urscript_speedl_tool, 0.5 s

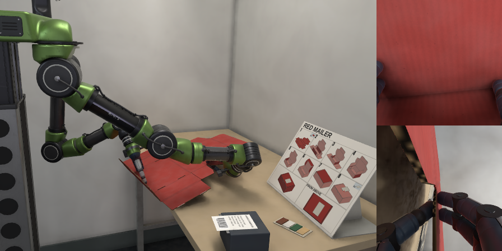R 108 477 1302, -67 11 73, -26 -96 -9, 0, tips 0 -10 144, 12 5 145, -12 4 146. L -194 548 1326, 29 95 11, 28 2 -96, 126, tips 0 75 145, 12 -74 146, -12 -74 147. Base. Camera 553, 0 24 97, 100 -2 0

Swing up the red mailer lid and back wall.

speedl(in_tool([0.000, 0.000, 0.000, 0.00, 0.00, 0.00]), a=5) # right
rq_move(255) # right
set_thumb([0.000, 0.000, 0.000]) # right
set_index([0.000, 0.000, 0.000]) # right
set_middle([0.000, 0.000, 0.000]) # right
speedl(in_tool([0.039, -0.009, -0.040, -0.01, 0.00, -0.32]), a=5) # left
rq_move(0) # left
set_thumb([0.000, 0.003, 0.000]) # left
set_index([0.000, -0.003, -0.001]) # left
set_middle([0.000, -0.002, 0.000]) # left
set_base([0.000, 0.000, 0.000])
